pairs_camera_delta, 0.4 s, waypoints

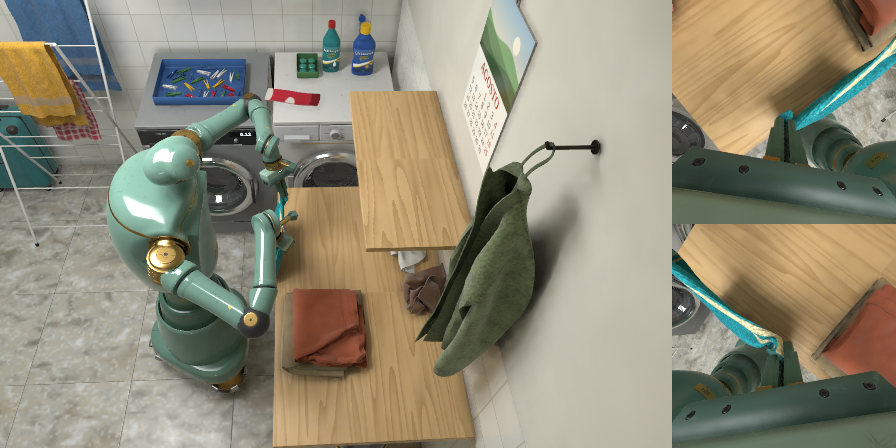R -176 76 1705, 16 36 92, 81 49 -33, 3. L -191 -110 1846, 20 77 61, -71 54 -45, 3. Base. Camera 2450, 3 -60 -80

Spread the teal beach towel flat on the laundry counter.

R: position x=+45 y=+28 z=+38 rotation rx=+1.6 ry=+0.6 rz=-1.6 grip=-2 | L: position x=+45 y=+26 z=+39 rotation rx=-1.3 ry=+2.2 rz=+0.2 grip=-2 | base forward=+0 left=+0 turn_left=+0.0
